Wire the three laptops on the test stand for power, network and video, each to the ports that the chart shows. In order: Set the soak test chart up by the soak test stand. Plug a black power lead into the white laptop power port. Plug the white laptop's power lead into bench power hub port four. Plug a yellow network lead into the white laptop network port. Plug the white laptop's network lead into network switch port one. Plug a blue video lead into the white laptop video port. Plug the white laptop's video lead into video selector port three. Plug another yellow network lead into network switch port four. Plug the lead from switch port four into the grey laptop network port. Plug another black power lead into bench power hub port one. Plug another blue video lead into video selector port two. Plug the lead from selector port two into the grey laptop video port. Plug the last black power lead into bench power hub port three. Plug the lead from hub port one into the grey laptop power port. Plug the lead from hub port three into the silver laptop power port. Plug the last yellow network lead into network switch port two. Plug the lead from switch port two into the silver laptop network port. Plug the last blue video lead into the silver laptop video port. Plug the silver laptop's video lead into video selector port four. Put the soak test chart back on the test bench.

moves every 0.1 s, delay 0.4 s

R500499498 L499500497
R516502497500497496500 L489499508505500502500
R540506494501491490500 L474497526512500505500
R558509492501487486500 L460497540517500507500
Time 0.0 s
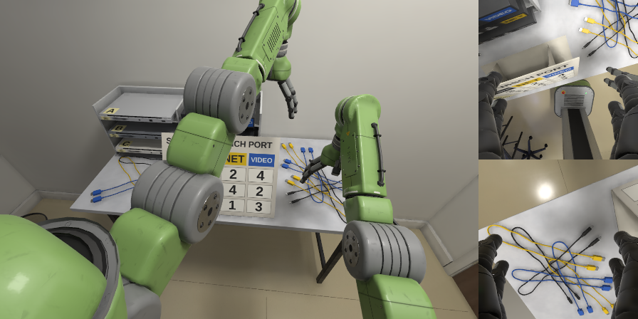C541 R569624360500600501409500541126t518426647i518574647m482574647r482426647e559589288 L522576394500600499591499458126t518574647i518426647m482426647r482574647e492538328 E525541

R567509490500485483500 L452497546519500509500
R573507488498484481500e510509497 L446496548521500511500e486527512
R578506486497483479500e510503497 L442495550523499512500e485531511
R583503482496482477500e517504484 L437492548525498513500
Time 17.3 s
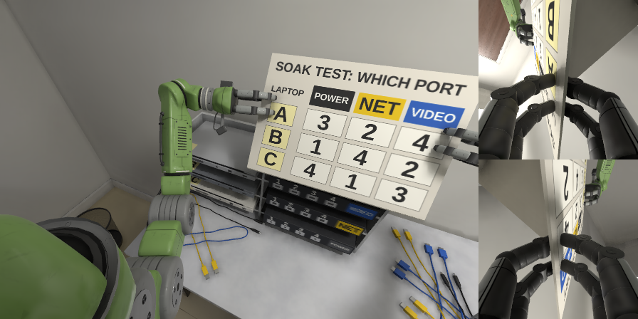C542 R605564334425503566442450436000t518496645i518508645m482508646r482496645e603609254 L520562373599504488508551586000t518503645i518491645m482491645r482504644e457610319 E525541

hold
hold
hold
hold
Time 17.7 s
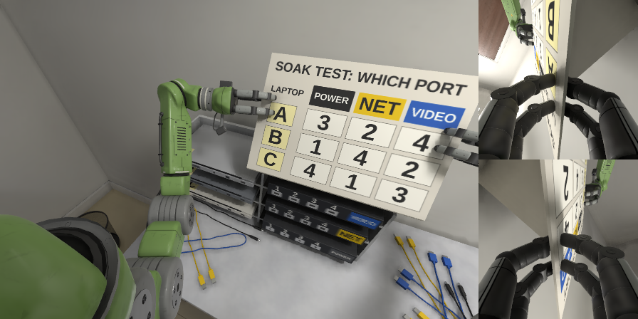C542 R604564334425503566442450436000t518496645i518508645m482508646r482496645e603609256 L519562373599504488508551586000t518503645i518491645m482491645r482504644e457610321 E525541

hold
hold
hold
hold
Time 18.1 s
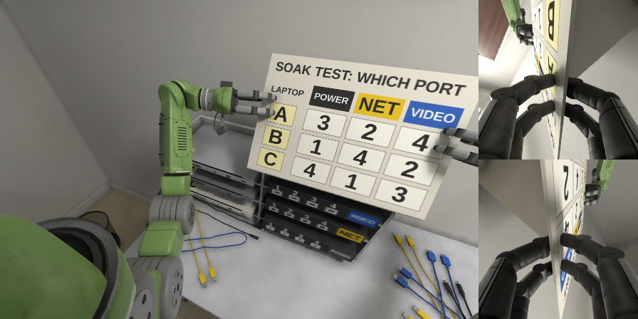C541 R605564335425503566442450436000t518496645i518508645m482508646r482496645e603609257 L520562374599504488508551586000t518503645i518491645m482491645r482504644e458610322 E525541

R501501502500500500500 L500501502500500500500
R502504506 L502504506
R504508511 L504508510
R506510514 L505511513
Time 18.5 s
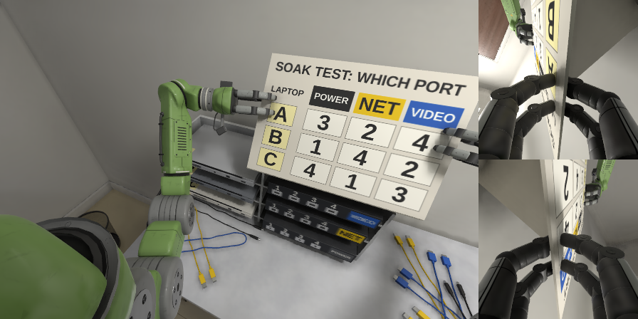C541 R605564335425503566442450436000t518496645i518508645m482508646r482496645e603609257 L520562374599504488508551586000t518503645i518491645m482491645r482504644e458610322 E525541

R506511515 L506512514
R505511514 L506511513
R504511510 L504511510
R502509505 L502509506
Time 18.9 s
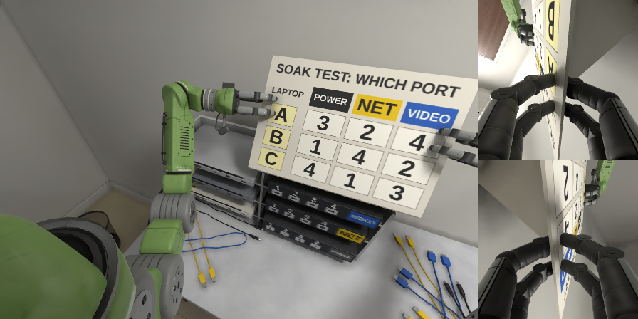C541 R606566337424503565442450436000t518496645i518508645m482508645r482496645e604609258 L521564376599504488509551586000t518503645i518491645m482491645r482504644e458610323 E525541

R500507501 L501507502
R499506499 L500505499
R499504499 L500504499
R499502499 L500503499
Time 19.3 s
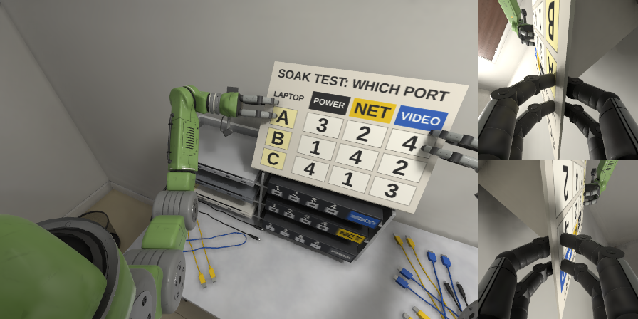C541 R608572344424503565443450435000t518496645i518508645m482508645r482496645e604607261 L523570383599504488509551586000t518503645i518491645m482491645r482504644e460609324 E525541

hold
hold
Rt500520487i500471483m500469481r500531478 Lt500479486i500529483m500528483r500471480
Rt500507496i500489495m500488495r500512494 Lt500492496i500511496m500511496r500489495
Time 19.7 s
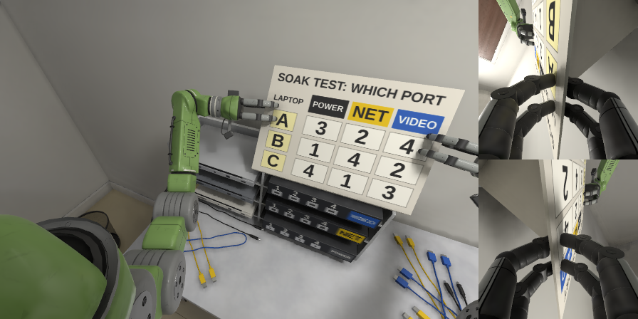C541 R609574344424502565442450435000t518496645i518508645m482508645r482496645e603609261 L524572383599504488509551586000t518503645i518491645m482491645r482504644e460610324 E525541

Rt500499500i500500501m500500501r500499500 Lt500501500i500500501m500500501r500501500
Rt500499500i500501500m500501500 Lt500501500i500499500m500499500r500501500
Rt500499500i500502500m500502500r500499500 Lt500501499i500499499m500499499r500501499
Rt500499499i500502499m500502499r500499499 Lt500501499i500499499m500499499r500501499
R499501500t500494500i500505500m500505500r500493500 Lt500508500i500495500m500495500r500507500
Rt500487501i500513501m500512500r500486501 Lt500514502i500487501m500487501r500514502
